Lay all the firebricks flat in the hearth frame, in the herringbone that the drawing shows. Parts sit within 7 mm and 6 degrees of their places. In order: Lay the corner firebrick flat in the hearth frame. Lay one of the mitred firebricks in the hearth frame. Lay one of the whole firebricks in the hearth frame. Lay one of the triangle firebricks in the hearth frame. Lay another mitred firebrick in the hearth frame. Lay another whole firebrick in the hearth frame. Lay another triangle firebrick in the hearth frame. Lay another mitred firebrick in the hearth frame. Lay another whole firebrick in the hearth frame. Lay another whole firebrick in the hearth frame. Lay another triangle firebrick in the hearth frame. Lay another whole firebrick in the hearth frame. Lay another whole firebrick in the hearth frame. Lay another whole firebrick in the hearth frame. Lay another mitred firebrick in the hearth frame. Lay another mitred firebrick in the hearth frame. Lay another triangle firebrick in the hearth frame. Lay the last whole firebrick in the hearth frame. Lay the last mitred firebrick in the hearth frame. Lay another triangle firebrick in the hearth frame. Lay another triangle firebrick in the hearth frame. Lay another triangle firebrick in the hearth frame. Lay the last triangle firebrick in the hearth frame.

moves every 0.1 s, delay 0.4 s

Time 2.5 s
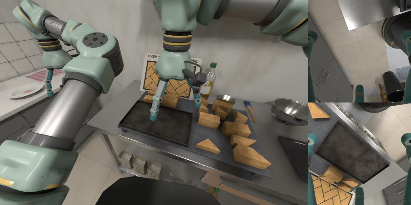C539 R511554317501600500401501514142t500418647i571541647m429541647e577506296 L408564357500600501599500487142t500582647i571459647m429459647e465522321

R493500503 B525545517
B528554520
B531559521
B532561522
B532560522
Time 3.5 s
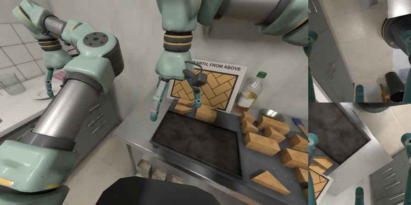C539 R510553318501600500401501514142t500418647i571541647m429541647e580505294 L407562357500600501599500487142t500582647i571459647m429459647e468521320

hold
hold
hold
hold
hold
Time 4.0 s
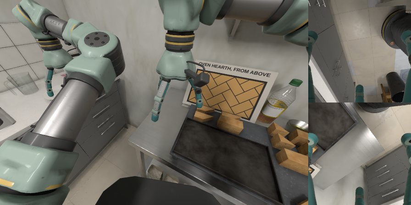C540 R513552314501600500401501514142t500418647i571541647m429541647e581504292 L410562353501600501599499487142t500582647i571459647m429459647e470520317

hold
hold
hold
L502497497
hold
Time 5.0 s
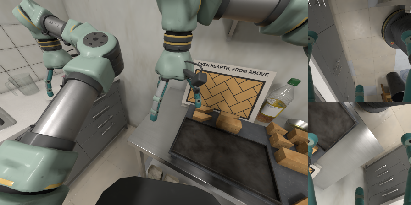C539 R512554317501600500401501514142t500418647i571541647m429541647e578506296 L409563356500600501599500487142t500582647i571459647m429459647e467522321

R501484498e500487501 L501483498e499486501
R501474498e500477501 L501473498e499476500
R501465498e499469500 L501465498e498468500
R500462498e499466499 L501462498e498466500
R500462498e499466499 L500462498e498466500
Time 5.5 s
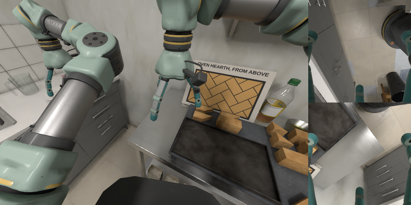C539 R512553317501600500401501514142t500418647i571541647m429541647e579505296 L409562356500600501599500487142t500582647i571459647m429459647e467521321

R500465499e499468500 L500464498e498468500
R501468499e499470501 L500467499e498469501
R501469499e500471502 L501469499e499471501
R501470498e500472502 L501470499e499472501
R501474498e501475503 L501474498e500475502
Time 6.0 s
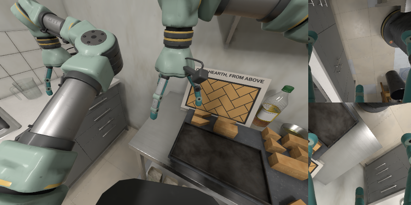C539 R512550317501600500401501514142t500418647i571541647m429541647e578503296 L409559357500600501599500486142t500582647i571459647m429459647e466518321

R501482498e501482504 L501481498e501482503
hold
hold
hold
hold
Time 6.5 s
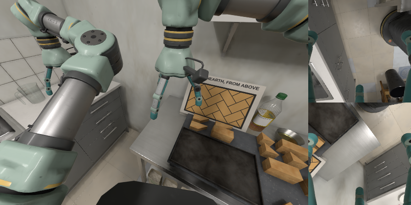C539 R513550317501600500401501515142t500418647i571541647m429541647e579502295 L410559358500600501599500485142t500582647i571459647m429459647e467518322

hold
hold
R505499497
R510501496
R519504493500499500500
R527508490
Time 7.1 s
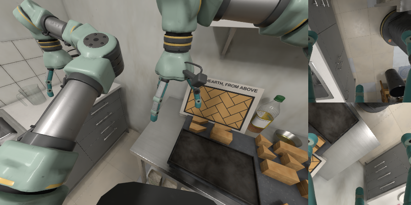C539 R510552315501600500401501514142t500418647i571541647m429541647e576504294 L407562354500600501599500486142t500582647i571459647m429459647e465520319

R538512487500498500500
R547515485500498500500
R557518484500497500500
R564520483500497500500
R567519483500497500500
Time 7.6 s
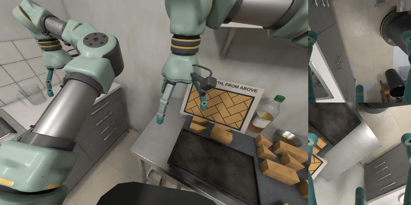C539 R515554313501600500401501513142t500418647i571541647m429541647e581505293 L407562354500600501599500486142t500582647i571459647m429459647e465520319

R567519483500497500500
R566518482500497500500
R564518481500497500500
R563519479500497499500
R563521477500497499500
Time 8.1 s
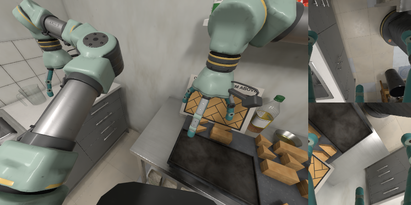C539 R539562308500600501400500510142t500418647i571541647m429541647e605513283 L407562354500600501599500486142t500582647i571459647m429459647e465520319

R562524475500497499500
R561527474
R558530472499497500500
R555533470
R552535469500497500500
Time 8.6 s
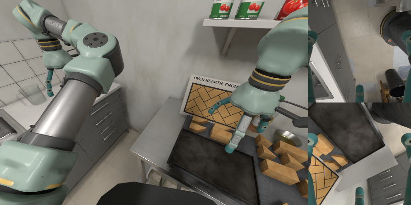C539 R562570301500600501400500506142t500418647i571541647m429541647e624522267 L407561354500600501599500486142t500582647i571459647m429459647e464520319

R550536468500497499500
R548537467500497499500
R546537466500497499500
R542535467
R539532469500498499500
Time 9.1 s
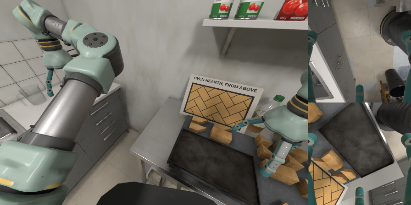C539 R581581292500600501400500503142t500418647i571541647m429541647e635532250 L407561355500600501599500486142t500582647i571459647m429459647e464520319

R534527473500498499500
R530523478 L498500499
R522517483
R515511488
R508505493
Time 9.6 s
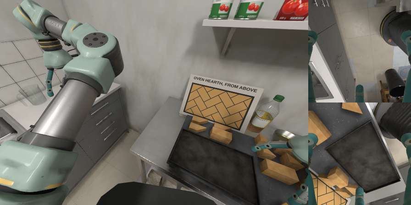C539 R600595279500600501400500499142t500418647i571541647m429541647e643549224 L407561355500600501599500486142t500582647i571459647m429459647e464520320

hold
R500500498500499500500
hold
hold
R499498499500500500500
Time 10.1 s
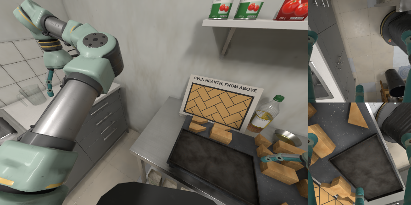C539 R611604279500600501400501499142t500418647i571541647m429541647e647557218 L412565360500600501599500485142t500582647i571459647m429459647e469524324

R499499499t500504500i497498500m503498500
R501502497t500507502i491495503m509495503
R503506494t500503500i498499500m502499500
R507513490t500508499i493496499m507496499
R511520485t500504501i496498501m504498501
R515528479t500515503i479488503m521488503e495520471
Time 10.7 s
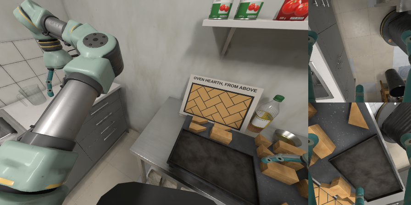C539 R611604278500600501400500498142t500421647i569540647m431540647e647557218 L412565360500600501599500485142t500582647i571459647m429459647e469524324

R518535475t500502499i498499499m502499499e493523464
R518541473t500506498i496498498m504498498e491523463
R516543476t500503498i499499497m501499497e491519466
R510541481t500508499i494497498m506497498e492513476
R505537487500500499500t500509499i492495499m508495499e495509485
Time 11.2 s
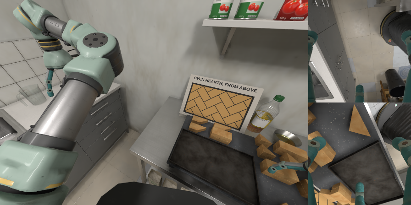C539 R611609270500600501400500497108t500435649i552530650m448530650e642559206 L407562355500600501599500486142t500582647i571459647m429459647e464521319

R502527493t500510500i490494500m510494500
R501519496t500508500i489494500m511494500
Rt500506500i489494500m511494500
Rt500506500i491495500m509495500
R499501499t500506500i496497500m504497500
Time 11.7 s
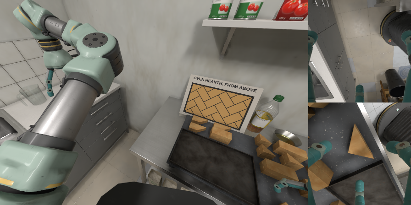C539 R620627267500600501400500498093t500444646i547527647m453527647e643568199 L412565360500600501599500485142t500582647i571459647m429459647e469524325

Rt500511500i496498500m504498500
R499499499t500508499i489494498m511494498
Rt500502500i498499500m502499500
Rt500502500i499499500m501499500
R499500500t500508499i494496498m506496498
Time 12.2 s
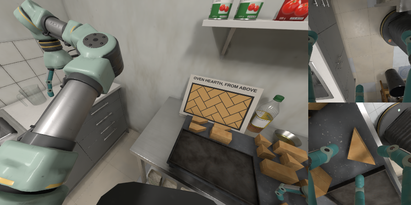C539 R620630266501600501400501498070t500453647i536521647m464521647e642569199 L412565360500600501599500485142t500582647i571459647m429459647e469524325

R499502500t500503500i501500500m499500500
R500504501t500503500i496498500m504498500
R500506501t500499501i504503502m496503502
R500506501i503502501m497502501
R500506501
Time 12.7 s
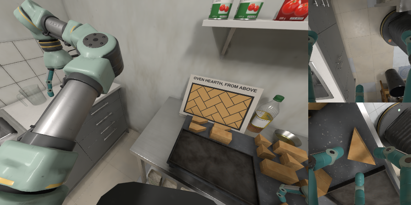C539 R620631267501600501400501498052t500463646i528516645m472516645e642569199 L412565360500600501599500485142t500582647i571459647m429459647e469524325

R500506500
R500507500
R500507500
R500507500
R500507499
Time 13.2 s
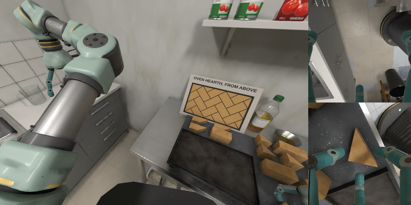C539 R621634267501600501400501498058t500463647i532518647m468518647e643569200 L412565360500600501599500485142t500582647i571459647m429459647e469524325

R499507499
R498507499e502495505
R498507499e502495505
R499506499e502494506
R500506499e502494505
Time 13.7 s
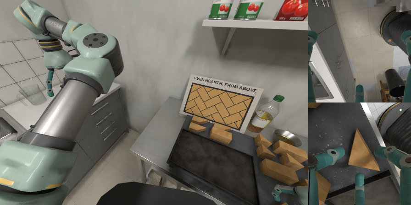C539 R621636268501600501400501498058t500463647i532519647m468519647e643568200 L412565360500600501599500485142t500582647i571459647m429459647e469524325

R500504499e502493505
R499504500
R499503500
R498504499
R499503499
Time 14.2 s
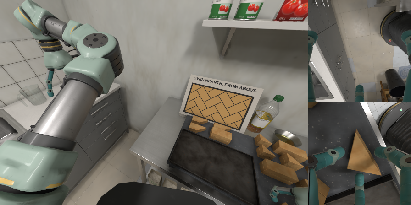C539 R621640268501600500400501498058t500463647i532519647m468519647e643567201 L412565360500600501599500485142t500582647i571459647m429459647e469524325

R499503499
R499503499
R499503499
R498503499
R498503499
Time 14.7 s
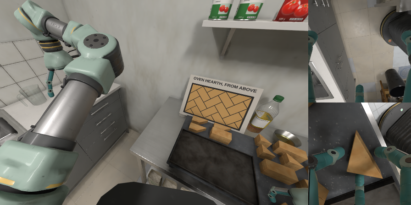C539 R621642268501600501400501498058t500463647i532519647m468519647e644566202 L412566360500600501599500485142t500582647i571459647m429459647e469524325

R498503499e503495506
R499498499e501498502
Re500501502
hold
hold
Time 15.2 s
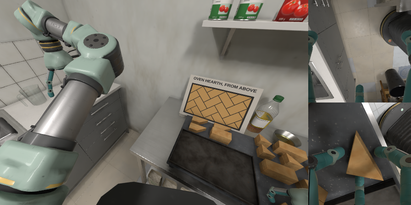C539 R621643268501600501400501498058t500463647i532518646m468518646e644566203 L412566360500600501599500485142t500582647i571459647m429459647e469524325

hold
hold
R498496499t500503499i497498499m503498499
R499493499t500507499i492495498m508496498
R499490499t500512497i486492496m514492496
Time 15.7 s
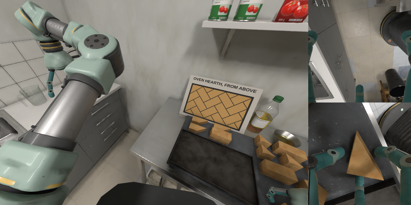C539 R621644268501600501400501498058t500463647i532519647m468519647e644567202 L412566360500600501599500485142t500582647i571459647m429459647e469525325

R500490498t500516495i480489492m520489492
R500492498t500497501i503502502m497502502
Ri507504503m493504503
Rt500493502i508505503m492505503
Rt500502501i498499501m502499501
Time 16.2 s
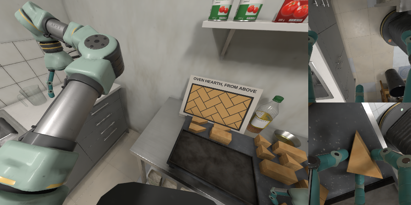C539 R621642268501600501400501498039t500472645i523513644m477513644e644567202 L412566360500600501599500485142t500582647i571459647m429459647e469525325

hold
Rt500505500i494497499
Rt500505500i494497500m505497500
Rt500505500i495497500m505497500
Rt500501500i499499500m501499500
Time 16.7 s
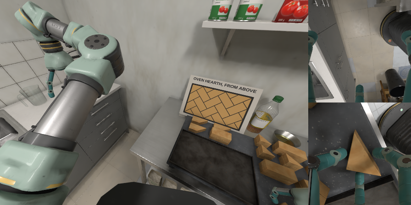C539 R621641268501600501400501498045t500470647i526515647m474515647e643567201 L412566360500600501599500485142t500582647i571459647m429459647e469525325

Rt500506497i492495496m509495496
Rt500513495i484491492m516491492
Rt500515494i482489491m519490491
Ri482490491m518490491
hold
Rm517491492
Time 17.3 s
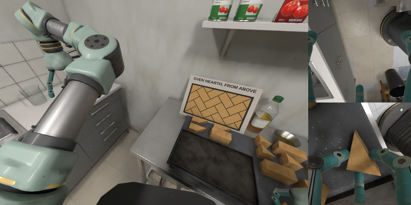C539 R621641268501600501400501498036t500473646i522513647m478512646e643567201 L412566360500600501599500485142t500582647i571459647m429459647e469525325

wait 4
R498496498
hold
hold
hold
R498498499
hold
hold
R498493499
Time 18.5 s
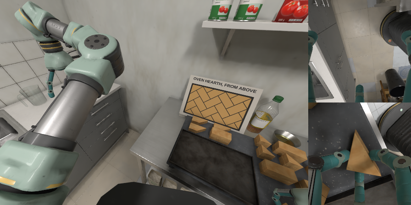C539 R621641267501600501400501498036t500474646i522513646m478512646e643567201 L412566360500600501599500485142t500582647i571459647m429459647e469525325

R498488500
R498478500
R496471503
R489467511501497500500i482488490m519491491
R480468522500495500500t500516493i480487489m521490490
R469475534500491500500
R463483544500489499500m520490490
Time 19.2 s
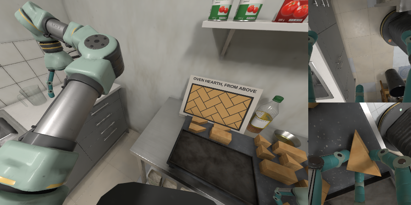C539 R620636268501600501400501498036t500474646i522513646m478512646e643567201 L412566360500600501599500485142t500582647i571459647m429459647e469525325

R458490549500487500500
R457494552500487500500
R456495553500487500500
R455495554500487500500
R454494553501486500500
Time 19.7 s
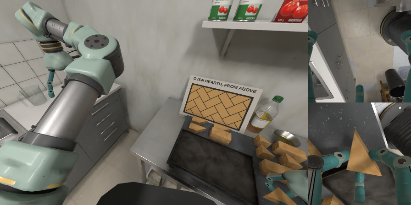C539 R611628280501600501401501488035t500474646i523513646m478513646e647560219 L412566361500600501599500485142t500582647i571459647m429459647e469525325

R454493553501486500500
R453493552501486501500
R452494551500486501500
R452497551500486501500
R451499550500485500500
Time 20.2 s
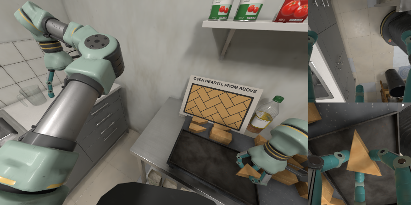C539 R590623296501600501404502470035t500474646i523513646m478513646e639548247 L406563355500600501599500486142t500582647i571459647m429459647e464521320

R451500550501485500500
R450500550501485500500
R451499550501485500500
R451499550500485500500
R451499551501485500500t500515494i479489489
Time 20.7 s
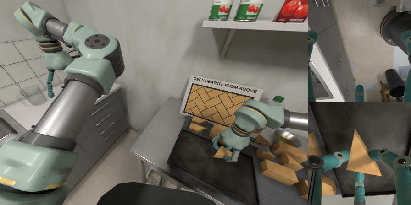C539 R573622315501600501412501453035t500474646i523513646m478512646e627545273 L407563354500600501599500486142t500582647i571459647m429459647e464521319

R451501551500486500500
R454503548501486500500
R460506542501488500500
R470513531501490500500
R481521520
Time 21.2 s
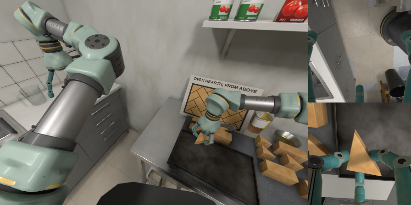C539 R555623334501600501422501437035t500474646i522513646m478512646e609546292 L407563354500600501599500486142t500582647i571459647m429459647e465521319

R490522510
R496518504
hold
R499504499
hold
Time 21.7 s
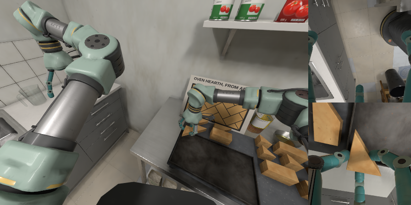C539 R544627346501600501430501429035t500474646i522513646m478512646e597548300 L407563354500600501599500486142t500582647i571459647m429459647e465521319

hold
hold
hold
hold
hold
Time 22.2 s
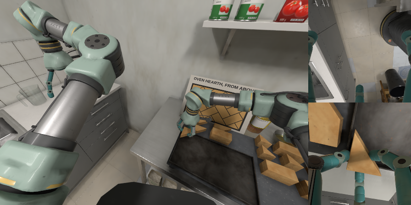C539 R543631347501600501430502428035t500474646i522513646m478512646e595552302 L407563354500600501599500486142t500582647i571459647m429459647e465521319

R501499498
R502499498
hold
hold
Ri479487489m520491490
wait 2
R500499499
R500501500500500501500
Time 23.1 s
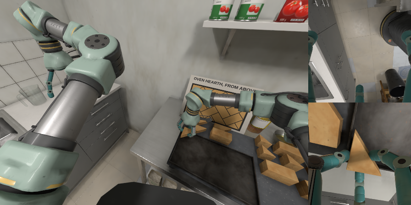C539 R544632346501600502430502428035t500474646i522513646m478512646e596552302 L407563354500600501599500486142t500582647i571459647m429459647e465521319

R500504500
R500506499
R500506499
R500505499
R500503500
R499503501
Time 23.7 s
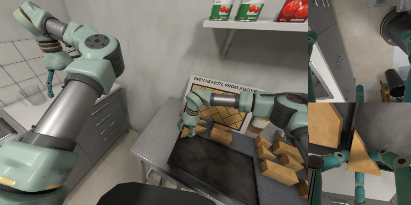C539 R544633347500600501430501428035t500474646i523513646m479512646e596553302 L407563354500600501599500486142t500582647i571459647m429459647e465521319

hold
R499502500
R500502499
R500502499
R501502499
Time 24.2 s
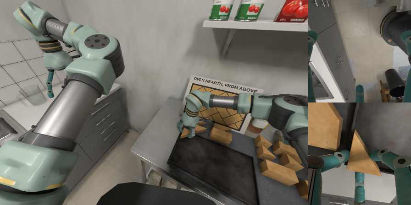C539 R544635347500600501430501428035t500474646i523513646m479512646e595554302 L407563354500600501599500486142t500582647i571459647m429459647e465521319

R500501499
R500502499
R500498499
hold
Ri478489489m519491492
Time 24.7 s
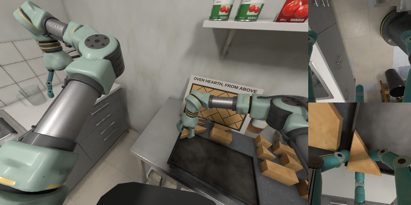C539 R543636348500600502430501428035t500474646i523512646m479513646e595555302 L407563354500600501599500486142t500582647i571459647m429459647e465521319

hold
hold
hold
R500499498t500508497i487493495m511495496
Rt500501500i499499500m501499500
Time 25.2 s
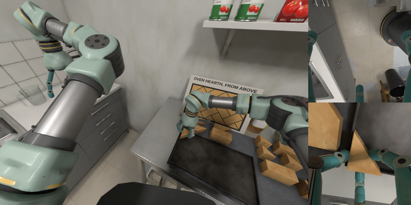C539 R544636348500600501430501428035t500474646i523513646m479513646e595555302 L407563354500600501599500486142t500582647i571459647m429459647e465521319

Rt500499500i501500500m499501500
Rt500498500i502501500m498502500
Rt500497500i502502500m497502500
Ri501501499
hold
Rt500500499m498501500
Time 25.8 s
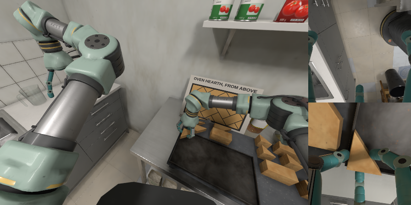C539 R544636348500600502430501428038t500473647i525513647m478513646e595555302 L407563354500600501599500486142t500582647i571459647m429459647e465521319

Ri501501500m498501500
Rt500499500
R501496498
R501492498
R501486498m499500500
R501478498499500500500
R501475498
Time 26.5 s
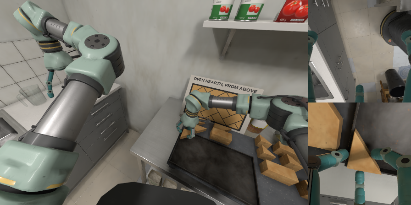C539 R544636348500600501430501428045t500470646i527515646m474515646e595555302 L407563354500600501599500486142t500582647i571459647m429459647e465521319

R501476499
R500482499
hold
hold
hold
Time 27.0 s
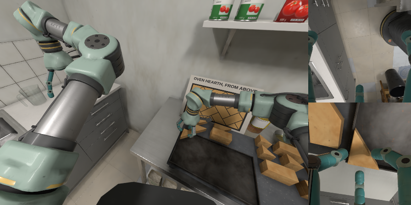C539 R544631347500600501430500428046t500469646i527515646m473515646e595552302 L407563354500600501599500486142t500582647i571459647m429459647e465521319

hold
R501499499500498500500
R502499500500496500500t500499500
R503498500500492500500
R503497501501489500500t500499500i501501500m499501500
R504496502501485500500
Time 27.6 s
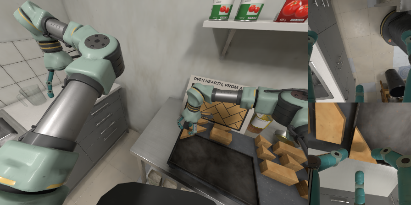C539 R544627347500600500430500428046t500469646i527515646m473515646e596549301 L407563354500600501599500486142t500582647i571459647m429459647e465521319

R505496503500482500500t500499500i502501500m498501500
R507496504500478500500
R507496505500475500500t500498500i502501500m498501500
R508496505500473500500
R508495505500473500500t500498500i502501500m498501500
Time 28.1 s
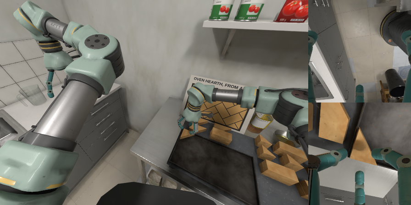C539 R545627348500600501440500420048t500468646i528516646m472516646e596548301 L407563354500600501599500486142t500582647i571459647m429459647e465521319

R509495505500473500500
R508494505500473500500t500498500
R509495506500472500500t500499500
R509496506501472500500t500499500i501501500m499501500
R508498507501472500500
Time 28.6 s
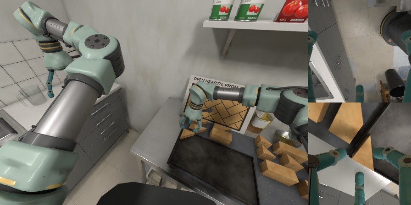C539 R548625350499600500468500405053t500466646i530517647m470517646e596547301 L407563354500600501599500486142t500582647i571459647m429459647e465521319

R508499506501473500500t500499500i501501500m499501500
R508499507500473500500t500499500
R508499507500473500500t500498500i501500500m499501500
R508499507500472500500t500499500
R508500507500472500500t500499500i501501500m499501500
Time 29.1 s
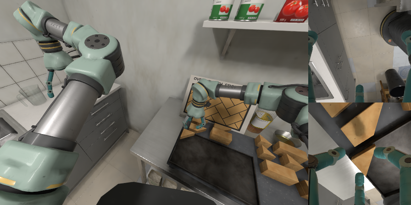C539 R551624352499600500499500400056t500464646i531518647m469518646e596545301 L407563354500600501599500486142t500582647i571459647m429459647e465521319

R508499507500472500500m499500500
R509499507500473500500t500499500i502501500m499500500
R509498506500473500500m499500500
R509498506501473500500t500499500m499501500
R508498506501473500500t500499500
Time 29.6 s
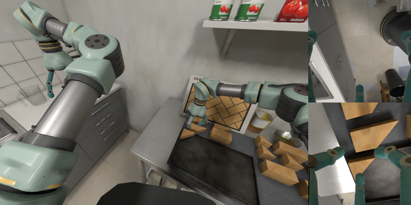C539 R554625355499600500537500407059t500462646i532519647m468519646e595545301 L407563354500600501599500486142t500582647i571459647m429459647e465521319

R509499507501473500500t500499500m499501500
R509499507500473500500t500499500
R508500507500472500500t500498500i501501500m498501500
R508499506500472500500t500499500
R507499506500472500500t500499500i502501500
